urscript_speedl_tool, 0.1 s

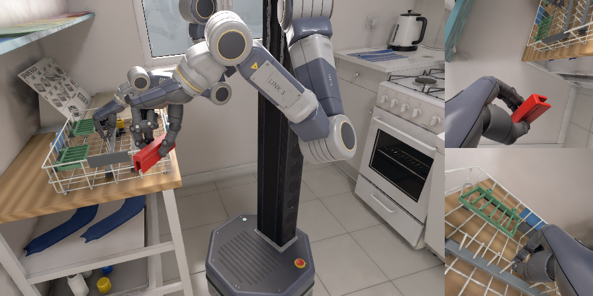R -430 422 847, -16 99 -5, -95 -17 -27, 0, tips 14 45 124, 17 50 125, 7 44 67, -10 41 59, -21 40 54. L -142 249 447, -23 93 -28, 92 11 -38, 15, tips 15 -31 124, 24 -60 126, 6 -61 125, -10 -43 56, -22 -41 51. Base. Camera 1328, -3 50 87, 100 6 0

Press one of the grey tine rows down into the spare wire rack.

speedl(in_tool([0.000, 0.000, 0.000, 0.00, 0.00, 0.00]), a=5) # right
rq_move(255) # right
set_thumb([-0.004, -0.015, 0.008]) # right
set_index([-0.006, 0.013, 0.007]) # right
set_middle([0.000, 0.000, 0.000]) # right
set_ring([0.000, 0.000, 0.000]) # right
set_little([0.000, 0.000, 0.000]) # right
speedl(in_tool([0.000, 0.000, 0.000, 0.00, 0.00, 0.00]), a=5) # left
rq_move(255) # left
set_thumb([0.000, 0.000, 0.000]) # left
set_index([0.000, 0.000, 0.000]) # left
set_middle([0.000, 0.000, 0.000]) # left
set_ring([0.000, 0.000, 0.000]) # left
set_little([0.000, 0.000, 0.000]) # left
set_base([0.000, 0.000, 0.00])
